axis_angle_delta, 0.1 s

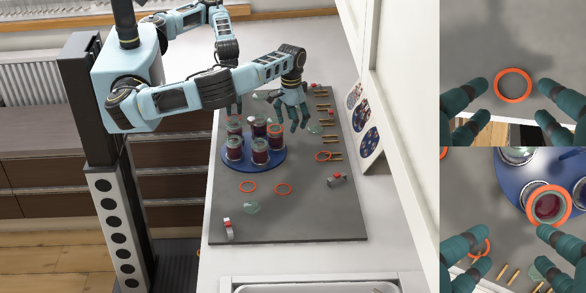R 520 -72 134, 0 0 -100, -52 85 0, 45, tips 19 -30 131, 19 31 131, -19 31 131, -19 -30 131. L 328 149 61, 0 0 -100, 14 -99 0, 47, tips 18 32 132, 19 -31 131, -19 -31 131, -19 31 131. Base. Camera 456 -1433 1064, -10 80 -59, 99 5 -9

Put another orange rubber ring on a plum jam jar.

right position: 5.4 -1.8 -2.6; rotation: -0.04 -0.04 -1.00 6.4; gripper: 4.6; thumb: 0.0 0.0 0.0; index: 0.0 0.1 0.0; middle: 0.0 0.1 0.0; ring: 0.0 -0.1 0.0
left position: 0.0 0.0 0.0; rotation: -0.70 0.70 -0.10 0.1; index: 0.0 0.0 0.0; middle: 0.0 0.0 0.1; ring: 0.0 0.0 0.1
base: 0.0 0.0 0.0
